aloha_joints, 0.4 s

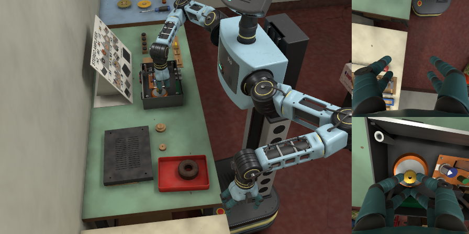R joints 42 77 -62 135 70 -84 148, 326 -261 891, 0 0 -100, -2 -100 0, 20, tips 18 -18 130, 19 18 131, -19 6 130, -19 -6 130. L joints 69 126 -74 129 98 -81 3, 246 480 1000, 0 0 -100, -100 2 0, 76, tips 19 46 131, 19 -46 131, -19 -46 131, -19 46 132. Torso joints 720. Base. Camera 561 986 2030, -16 -67 -73, -96 27 -4
[1.198, 2.199, -1.297, 2.260, 1.714, -1.410, 0.055, 0.68, 0.019, 0.046, 0.131, 0.019, -0.046, 0.131, -0.019, -0.046, 0.131, -0.019, 0.046, 0.132, 0.732, 1.345, -1.075, 2.357, 1.216, -1.465, 2.581, 0.18, 0.018, -0.018, 0.130, 0.019, 0.018, 0.131, -0.019, 0.006, 0.130, -0.019, -0.006, 0.130, 0.720, 0.000, 0.000, 0.000]

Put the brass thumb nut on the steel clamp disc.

[1.198, 2.199, -1.296, 2.261, 1.714, -1.410, 0.056, 0.67, 0.019, 0.046, 0.130, 0.019, -0.046, 0.131, -0.019, -0.046, 0.130, -0.019, 0.046, 0.132, 0.723, 1.326, -1.064, 2.355, 1.210, -1.479, 2.866, 0.05, 0.018, -0.010, 0.128, 0.019, 0.005, 0.126, -0.019, -0.005, 0.124, -0.019, 0.005, 0.124, 0.720, 0.000, 0.000, 0.000]
